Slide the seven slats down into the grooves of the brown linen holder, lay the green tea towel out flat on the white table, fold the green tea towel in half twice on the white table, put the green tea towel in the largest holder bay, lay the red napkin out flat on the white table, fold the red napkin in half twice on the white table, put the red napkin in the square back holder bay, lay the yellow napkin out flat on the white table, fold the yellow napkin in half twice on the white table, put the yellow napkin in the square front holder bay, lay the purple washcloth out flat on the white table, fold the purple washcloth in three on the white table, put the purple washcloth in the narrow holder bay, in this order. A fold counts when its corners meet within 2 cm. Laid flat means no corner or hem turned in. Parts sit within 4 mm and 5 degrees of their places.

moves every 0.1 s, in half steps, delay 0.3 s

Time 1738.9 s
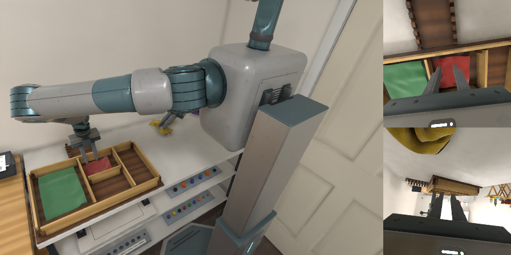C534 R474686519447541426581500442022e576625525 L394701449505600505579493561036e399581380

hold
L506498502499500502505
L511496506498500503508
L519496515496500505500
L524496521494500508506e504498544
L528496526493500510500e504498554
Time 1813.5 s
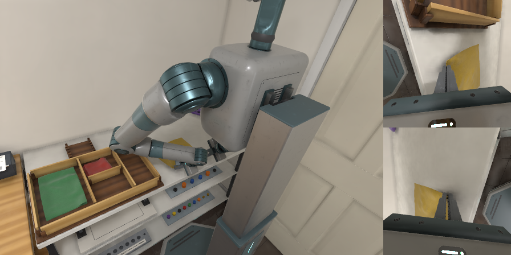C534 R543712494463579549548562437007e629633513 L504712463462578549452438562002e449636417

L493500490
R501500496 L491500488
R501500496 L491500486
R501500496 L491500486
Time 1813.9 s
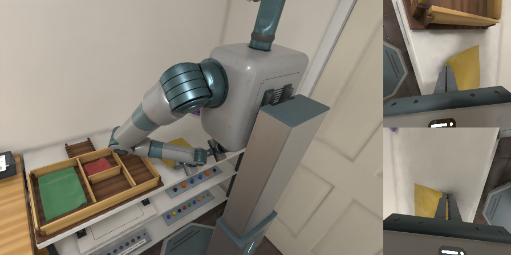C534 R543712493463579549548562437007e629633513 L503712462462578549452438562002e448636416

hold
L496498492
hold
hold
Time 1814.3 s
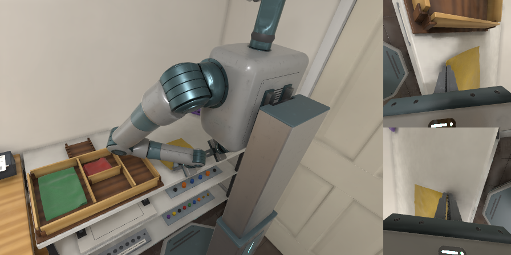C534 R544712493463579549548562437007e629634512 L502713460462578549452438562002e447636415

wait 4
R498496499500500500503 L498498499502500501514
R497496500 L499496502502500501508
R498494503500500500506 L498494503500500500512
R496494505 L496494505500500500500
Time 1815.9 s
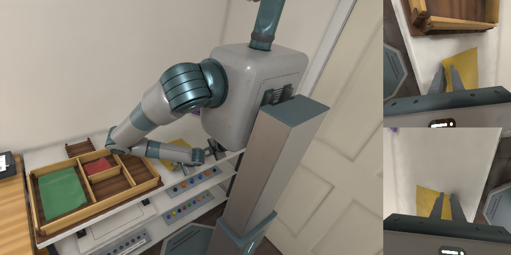C534 R543711494463579549548562437021e629633513 L500711460462578549453438562020e445635415

R517488478500500500497 L512490474500500500496e505512481
R517484478 L511486476e504516475
R516480479 L510480477e503516472
R513474483500498497500 L509472479498502499500
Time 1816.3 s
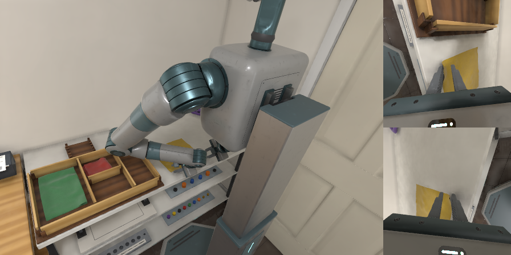C534 R546709491462578549547562437025e631633512 L502710457462578549453438562025e446636413

R508470486499496494503 L508470483496504499503
R503472490496490489500 L503472490488510499500
R496480495492484484503 L498480496481516498504
R492488501487480477500 L493486500475520496500
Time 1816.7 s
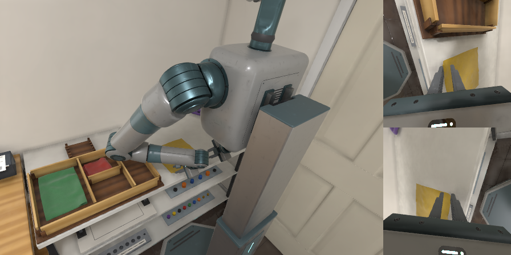C534 R548706488462579549548561437022e632633512 L504707453462579549453438563022e447638409

R488492503485476473503 L490492500471524495500
R486492505485474471500 L489494502468526493500
R488492503485472471500 L490494500468526493505
R489492504485472471500 L490492500468526493500
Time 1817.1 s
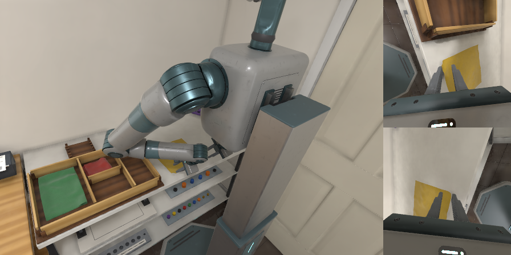C534 R548703487466584543558555439028e631630515 L504703452467583544457445572029e443635411

R489492504485472473503 L493492500470528493500e460442535
R490492503484470475500 L494492501472530491500
R490492503484470478500 L494492501472532491500
R493492502483468479500e463454545 L496492499474532491500
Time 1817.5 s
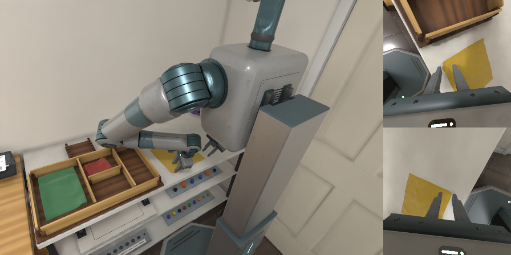C534 R546702488475592530575538446031e624625523 L502702453476592532467461586034e436627416

R493490502483466479500 L497492500476532489500
R494490501483466479500 L497492500477534490500
R494490501483466479500 L499492502477534490500
R494492501483468482500 L497492500477532490500
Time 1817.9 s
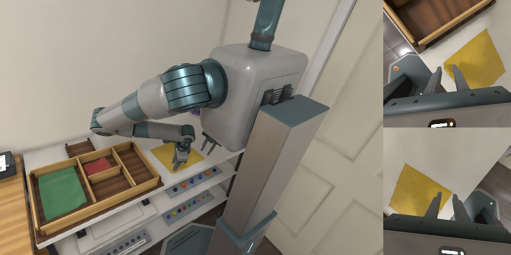C534 R544701489484597518588523457034e618619530 L501701453486597521483477596034e430617421

R494492501485470483500 L498492499478530489500
R496492502488476486500 L498492499483524492500
R497492500490482490500 L498494499488518493500
L500496497492510497500
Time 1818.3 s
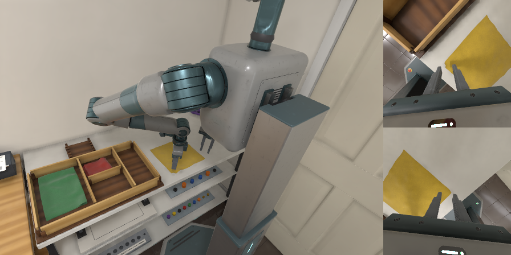C534 R543700489493600507596509474034e612612536 L501700453494599509501491600034e427609426

hold
hold
hold
hold
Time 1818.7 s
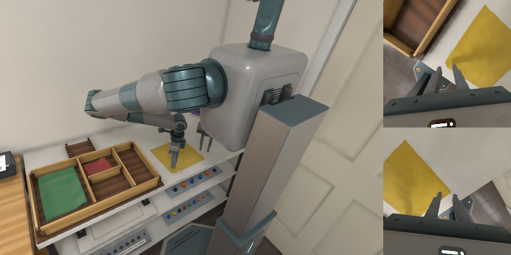C534 R543699490499600500599501485034e608609539 L501699453499600502512498599034e425604428

L500502500500500500503
L500506500500500500491
L502514501
L502520501500500500494
L502526504
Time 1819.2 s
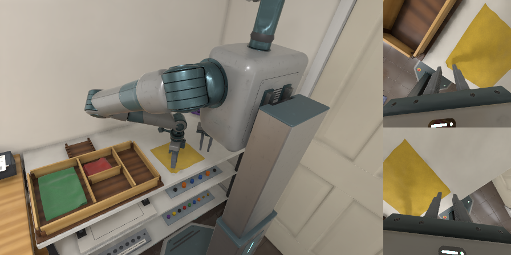C534 R543699490499600499599501486034e608609539 L501699453499600501513499599034e425604429

L504528505502500501492
R500498497501498498500 L502530507
L502530507
L502528507500500500500
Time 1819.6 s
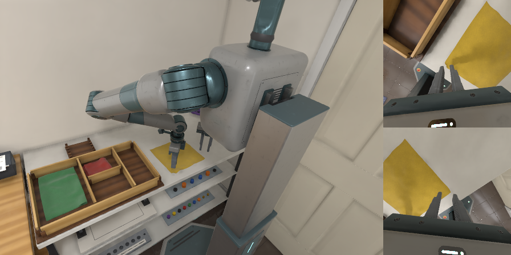C534 R543699490499600499599501486034e608609539 L501702454499600500513500599018e426605428

R500500497500500500500 L502526504498500499497
L503524502
L502522501497500500500
R501498498 L500522500497500500500
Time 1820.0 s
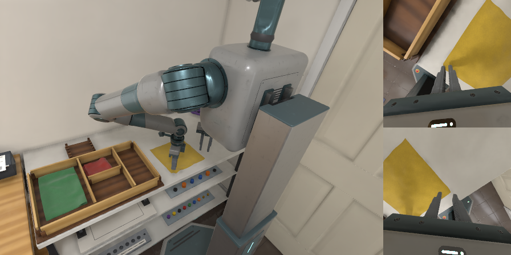C534 R543699490500600500599500487034e607609539 L501708456499600501513499599010e428608429

L498520499496500502504
L500518497
L501516496497500500505
L501512496497500500500
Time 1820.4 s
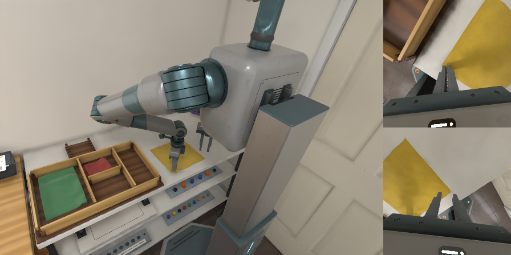C534 R542699490500600500599500487034e608609539 L501711456499600499513501599003e430610429

L500506493497500500505
L500504493
L499504492500500500504
L500504490
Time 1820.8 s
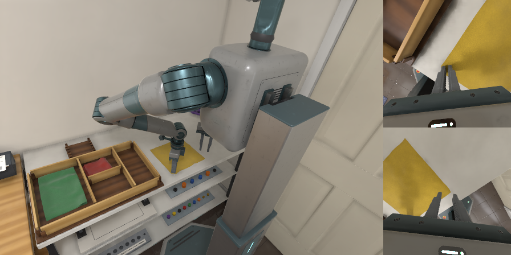C534 R543699490500600500599500487034e608609539 L501715456499600497513503599008e431611429

L498504489500500500504
L498504489500500500500
L498504489500500500504
L498504489
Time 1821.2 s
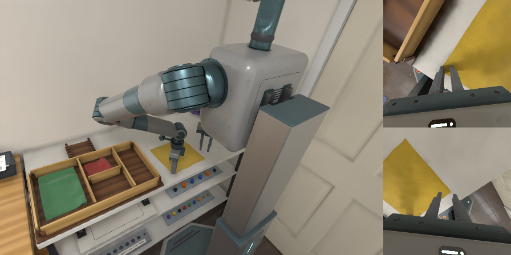C534 R543699490500600500599500487034e608609539 L501715455499600497513503599017e431611429

L498504489500500500504
L497504488
L496504489502500501504
L497504488
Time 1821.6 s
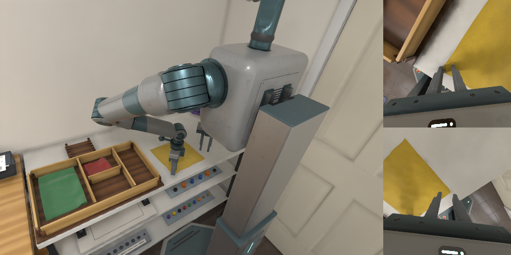C534 R543699490500600500599500487034e608609539 L501715455499600498513503599026e430612428

L497504490500500500504
L498504489
L497504490500500500504
L497502488
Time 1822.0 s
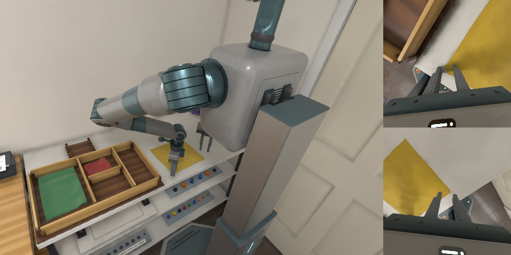C534 R543699490500600500599500487034e608609539 L501715453499600499513501599034e430612427

L498500489
L497496490e498492503
L500490493500500500500e496490505
L500482497503500500500
